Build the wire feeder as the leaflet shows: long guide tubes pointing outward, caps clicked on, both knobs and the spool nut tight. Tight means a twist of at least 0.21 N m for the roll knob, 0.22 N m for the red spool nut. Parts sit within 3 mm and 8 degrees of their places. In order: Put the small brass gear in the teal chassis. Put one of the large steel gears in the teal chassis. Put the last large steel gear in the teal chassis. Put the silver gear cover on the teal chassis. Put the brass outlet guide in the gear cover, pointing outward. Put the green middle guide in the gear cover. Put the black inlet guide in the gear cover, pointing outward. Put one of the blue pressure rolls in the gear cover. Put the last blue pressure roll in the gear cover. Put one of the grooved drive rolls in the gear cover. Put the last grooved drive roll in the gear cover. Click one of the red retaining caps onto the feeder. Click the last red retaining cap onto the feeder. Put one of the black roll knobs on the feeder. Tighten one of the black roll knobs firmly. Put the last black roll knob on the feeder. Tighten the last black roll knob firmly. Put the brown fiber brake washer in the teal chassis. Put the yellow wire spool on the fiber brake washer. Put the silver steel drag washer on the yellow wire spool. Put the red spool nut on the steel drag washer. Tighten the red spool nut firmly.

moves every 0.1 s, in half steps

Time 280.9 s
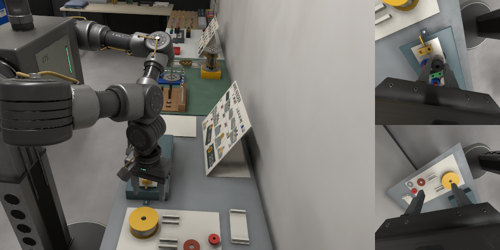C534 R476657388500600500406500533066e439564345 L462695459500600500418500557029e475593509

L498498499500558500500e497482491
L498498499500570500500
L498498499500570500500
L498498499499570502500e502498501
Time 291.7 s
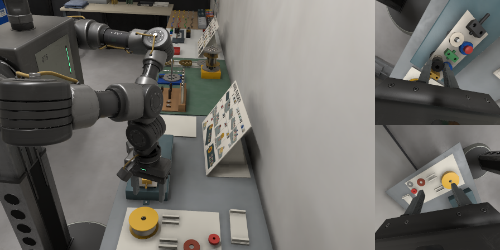C534 R476657388500600500406500533066e439564345 L462695459500600500592500540028e474589506

L498502499500524500500e503508503
L498502499500518500500
hold
L499502497500504500500
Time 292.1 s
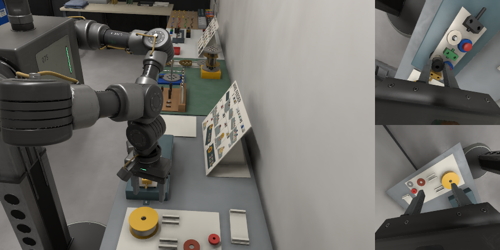C534 R476656389500600500405500533066e439564345 L462695459500600500595500530028e474590507

hold
hold
hold
hold
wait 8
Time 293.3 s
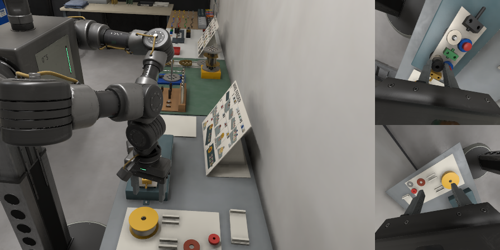C534 R475656389500600500405500533066e439564345 L462695459500600500596500529028e474590507

L499502497500520500500
L499502497500536500500
L498502499500530500500
hold
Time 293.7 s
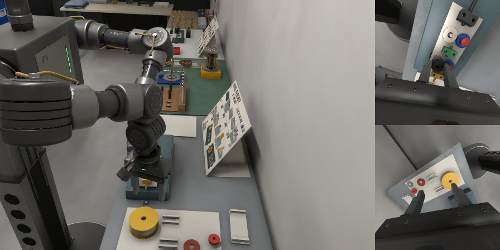C534 R475657388500600500406500533066e439564345 L462695459500600500599500514028e474589506

hold
hold
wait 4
L498500499500502500518
hold
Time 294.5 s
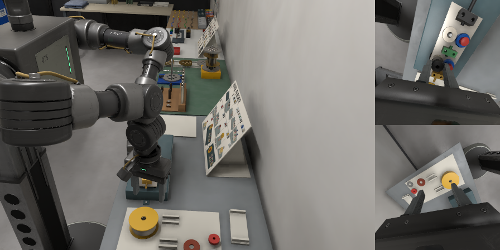C534 R476657388500600500406500533066e439564345 L462695459500600500599500513032e474588506

hold
hold
hold
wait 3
L500490500
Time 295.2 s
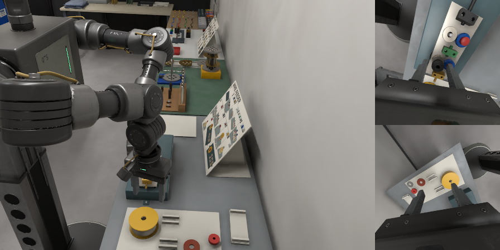C534 R476657388500600500406500533066e439564345 L462695459500600500599500512046e474588506

L500478500
L500464500
L499454504
L502448520499492502500
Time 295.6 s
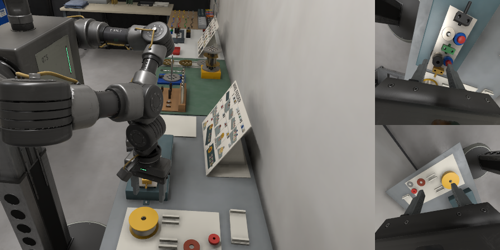C534 R476657388500600500405500533066e439564345 L462688459500600500599500512046e474583507

L505448537500480500500
L506464556500472500500
L508482568500466500500
L510494574500462500500
